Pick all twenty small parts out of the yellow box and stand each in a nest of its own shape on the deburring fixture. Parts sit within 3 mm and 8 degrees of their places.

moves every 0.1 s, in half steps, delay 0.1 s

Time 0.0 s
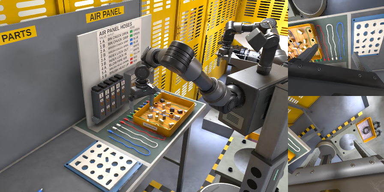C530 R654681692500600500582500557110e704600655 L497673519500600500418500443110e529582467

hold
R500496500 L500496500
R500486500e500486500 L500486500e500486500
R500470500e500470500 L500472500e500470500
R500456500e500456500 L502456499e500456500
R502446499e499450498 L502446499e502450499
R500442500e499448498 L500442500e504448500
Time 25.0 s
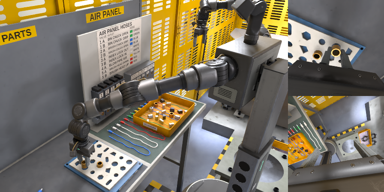C530 R605646700500600500571500571110e659565673 L428723470500600500409500542029e487628477

hold
L500504500
L500510500
L500516500
L500520500
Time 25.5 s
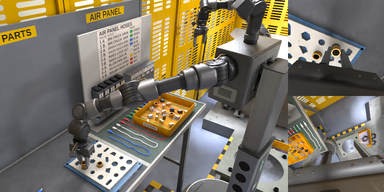C530 R605646700500600500571500571110e659565673 L428724470500600500409500542029e487629478

L498518501
L500514500
L500508500500500500510
L500504500500500500508
hold
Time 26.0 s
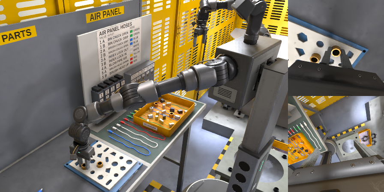C530 R605646700500600500571500571110e659565673 L428728470500600500409500542029e487633480

hold
L500494500
L500480500
L509464509
L524446526
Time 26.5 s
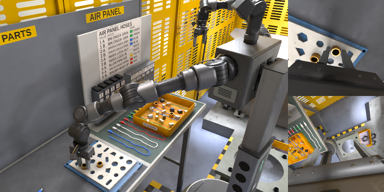C530 R604646700500600500571500571110e659565673 L428727470500600500409500542037e487632480

L542442551
L560452574
L569470589499502498496
L573486593
L573496596
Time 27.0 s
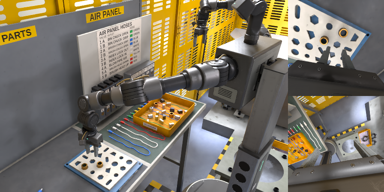C530 R605645700500600500571500571110e659565673 L440715485500600500409500542033e490618463

L574502595e500490500
L574502595
L575500593
L576500594
L573500593
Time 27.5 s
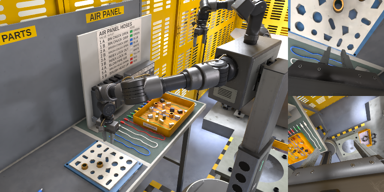C530 R605646700500600500571500571110e659565673 L456715506500600500409500542033e489617464

L574500595
L574500595
L573500593e483502561
L573502593500502500500
L573500592
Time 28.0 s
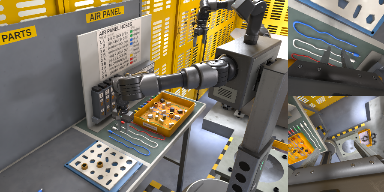C530 R605646700500600500571500571110e659565672 L474715528500600500409500542033e486618476

L573500593
L573502593
L573504593
L573506593e501512604
L573506593e506510606
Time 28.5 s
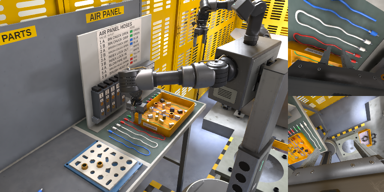C530 R605646700500600500571500571110e659566672 L492716550500600500410500543033e483621497

L573508593e512510609
L573510593
L573510593
L573512593
L571518588e537506606
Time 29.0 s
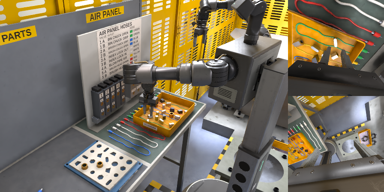C530 R605646700500600500571500571110e659565673 L509718573500600499410500543033e487624523

L562520579e540500598
L547522562e535504574
L532520540e524510546
L516516519e512510521
L504508505
